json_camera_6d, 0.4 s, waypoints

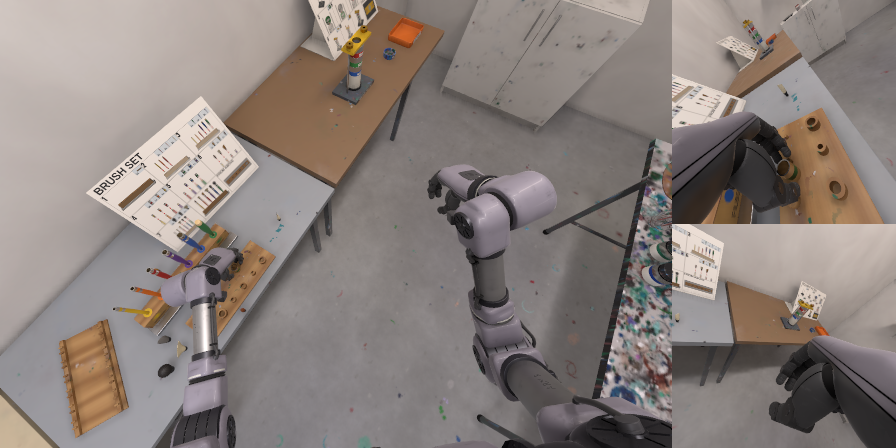R 237 -52 632, -1 38 92, -24 -90 37, 24, tips 15 27 124, 22 66 125, 5 66 125, -11 40 66, -27 38 60. L -326 142 881, 0 38 92, -29 89 -36, 34, tips 15 -22 124, 23 -72 125, 5 -71 125, -11 -40 66, -27 -38 59. Base. Head -14 68. Camera 1685, 0 -38 -93
{"right": {"position": [0.237, -0.052, 0.632], "rotation": [-0.972, 0.215, -0.096, -0.235, -0.899, 0.369], "gripper": 0.024, "thumb": [0.015, 0.027, 0.124], "index": [0.022, 0.066, 0.125], "middle": [0.005, 0.066, 0.125], "ring": [-0.011, 0.040, 0.066], "little": [-0.027, 0.038, 0.060]}, "left": {"position": [-0.326, 0.142, 0.881], "rotation": [0.957, 0.268, -0.114, -0.291, 0.885, -0.363], "gripper": 0.034, "thumb": [0.015, -0.022, 0.124], "index": [0.023, -0.072, 0.125], "middle": [0.005, -0.071, 0.125], "ring": [-0.011, -0.040, 0.066], "little": [-0.027, -0.038, 0.059]}, "base": [0.000, 0.000, 0.000], "head": [-0.236, 1.182]}

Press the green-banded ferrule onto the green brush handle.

{"right": {"position": [0.237, -0.052, 0.632], "rotation": [-0.972, 0.215, -0.096, -0.235, -0.899, 0.370], "gripper": 0.024, "thumb": [0.015, 0.027, 0.124], "index": [0.023, 0.066, 0.125], "middle": [0.005, 0.066, 0.125], "ring": [-0.011, 0.040, 0.065], "little": [-0.027, 0.038, 0.059]}, "left": {"position": [-0.326, 0.143, 0.881], "rotation": [0.957, 0.268, -0.113, -0.291, 0.885, -0.363], "gripper": 0.024, "thumb": [0.015, -0.027, 0.124], "index": [0.023, -0.066, 0.125], "middle": [0.005, -0.064, 0.125], "ring": [-0.012, -0.041, 0.065], "little": [-0.027, -0.038, 0.059]}, "base": [0.000, 0.000, 0.000], "head": [-0.236, 1.182]}
